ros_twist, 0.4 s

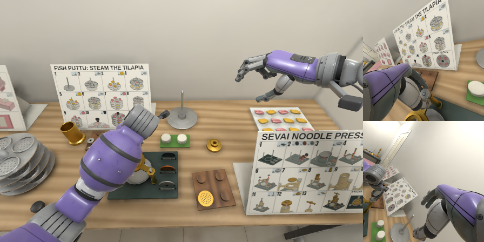R 449 -183 362, 32 38 -87, 56 66 50, 60, tips 15 10 124, 24 85 125, 7 85 125, -10 40 66. L 446 168 124, 0 0 -100, -66 -75 0, 23, tips 15 -28 125, 24 -66 126, 7 -66 127, -10 -40 66. Base. Head 0 48. Camera 98 1 621, 67 0 -74, 0 -100 0

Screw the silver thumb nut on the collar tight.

right_twist: {linear: {x: 0.000, y: 0.000, z: 0.000}, angular: {x: 0.00, y: 0.00, z: 0.00}}
right_gripper: {position: 0.059}
right_thumb: {thumb_x: 0.000, thumb_y: 0.000, thumb_z: 0.000}
right_index: {index_x: 0.000, index_y: 0.000, index_z: 0.000}
right_middle: {middle_x: 0.000, middle_y: 0.000, middle_z: 0.000}
right_ring: {ring_x: 0.000, ring_y: 0.000, ring_z: 0.000}
left_twist: {linear: {x: 0.000, y: 0.001, z: -0.002}, angular: {x: 0.01, y: 0.00, z: -1.94}}
left_gripper: {position: 0.004}
left_thumb: {thumb_x: 0.011, thumb_y: -0.090, thumb_z: -0.039}
left_index: {index_x: -0.007, index_y: 0.054, index_z: -0.017}
left_middle: {middle_x: -0.003, middle_y: 0.047, middle_z: -0.019}
left_ring: {ring_x: 0.001, ring_y: 0.000, ring_z: -0.010}
cmd_vel: {linear: {x: 0.000, y: 0.000}, angular: {z: 0.000}}
head: {pan: 0.00, tilt: 0.00}
